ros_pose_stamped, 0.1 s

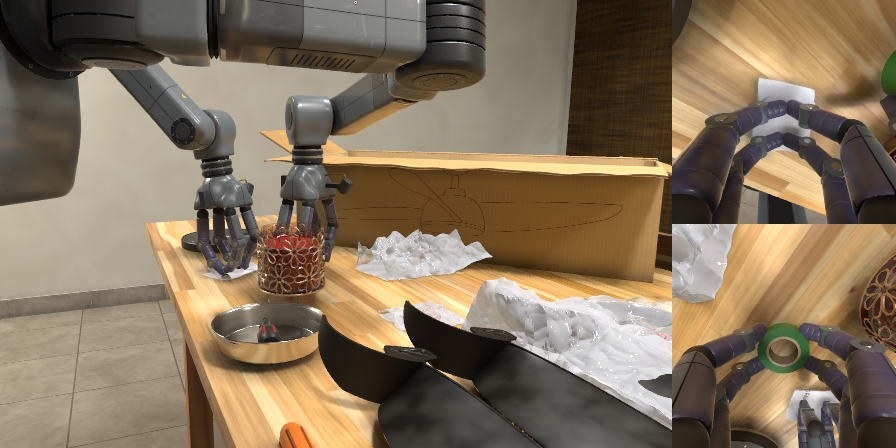R 565 -209 40, -1 -1 -100, -100 9 1, 35, tips 23 -27 175, 22 27 175, -22 31 175, -22 -32 175. L 523 -62 17, 2 -14 -99, -15 -98 13, 0, tips 22 9 174, 22 -5 172, -22 -8 174, -22 6 174. Camera -379 -660 296, 91 38 -18, 39 -92 0
right_pose: {position: {x: 0.5653, y: -0.2085, z: 0.0404}, orientation: {x: 0.676, y: -0.737, z: 0.000, w: 0.005}}
right_gripper: {position: 0.0350}
right_thumb: {thumb_x: 0.0228, thumb_y: -0.0273, thumb_z: 0.1755}
right_index: {index_x: 0.0221, index_y: 0.0269, index_z: 0.1754}
right_middle: {middle_x: -0.0221, middle_y: 0.0312, middle_z: 0.1755}
right_ring: {ring_x: -0.0221, ring_y: -0.0320, ring_z: 0.1752}
left_pose: {position: {x: 0.5230, y: -0.0624, z: 0.0175}, orientation: {x: 0.995, y: -0.077, z: 0.014, w: 0.069}}
left_gripper: {position: 0.0000}
left_thumb: {thumb_x: 0.0221, thumb_y: 0.0092, thumb_z: 0.1738}
left_index: {index_x: 0.0221, index_y: -0.0046, index_z: 0.1724}
left_middle: {middle_x: -0.0221, middle_y: -0.0076, middle_z: 0.1738}
left_ring: {ring_x: -0.0221, ring_y: 0.0061, ring_z: 0.1736}

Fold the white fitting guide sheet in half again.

right_pose: {position: {x: 0.5654, y: -0.2084, z: 0.0406}, orientation: {x: 0.676, y: -0.737, z: 0.000, w: 0.005}}
right_gripper: {position: 0.0195}
right_thumb: {thumb_x: 0.0223, thumb_y: -0.0138, thumb_z: 0.1709}
right_index: {index_x: 0.0221, index_y: 0.0068, index_z: 0.1689}
right_middle: {middle_x: -0.0221, middle_y: 0.0093, middle_z: 0.1693}
right_ring: {ring_x: -0.0221, ring_y: -0.0100, ring_z: 0.1690}
left_pose: {position: {x: 0.5230, y: -0.0622, z: 0.0152}, orientation: {x: 0.995, y: -0.076, z: 0.008, w: 0.057}}
left_gripper: {position: 0.0003}
left_thumb: {thumb_x: 0.0221, thumb_y: -0.0018, thumb_z: 0.1688}
left_index: {index_x: 0.0221, index_y: 0.0076, index_z: 0.1668}
left_middle: {middle_x: -0.0221, middle_y: 0.0094, middle_z: 0.1657}
left_ring: {ring_x: -0.0221, ring_y: -0.0098, ring_z: 0.1663}
